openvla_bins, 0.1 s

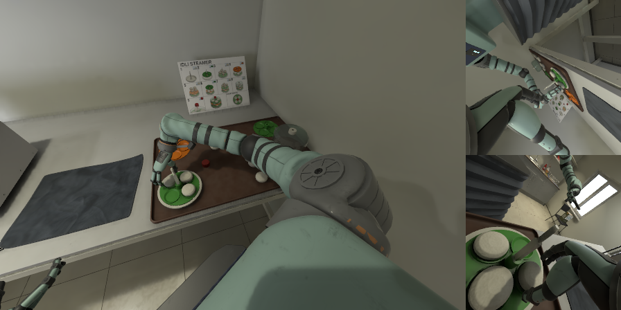R -248 84 598, -1 68 73, -54 61 -57, 60, tips 13 3 105, 18 75 105, 3 76 105. L -422 251 322, -35 -53 78, -94 26 -24, 81, tips 13 10 103, 18 -89 104, 3 -90 105. Base. Head -44 47. Camera 1550, 1 -68 -73

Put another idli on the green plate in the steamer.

131 120 128 128 131 131 191 128 128 128 128 128 128 128 128 128 128 128 128 128 128 128 255 128 128 128 128 128 128 128 128 128 128 128 128 128 128
